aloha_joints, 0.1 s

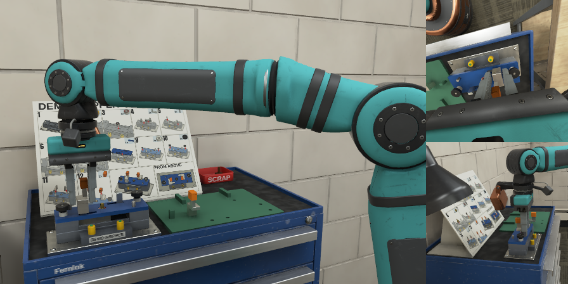R joints -38 5 84 0 91 48, 574 396 88, 0 0 -100, 19 98 0, 25. Camera -133 594 323, 79 -58 -18, -59 -81 1
[-0.658, 0.087, 1.468, -0.001, 1.582, 0.844, 0.23]

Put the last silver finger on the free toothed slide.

[-0.640, 0.077, 1.417, -0.001, 1.642, 0.826, 0.23]
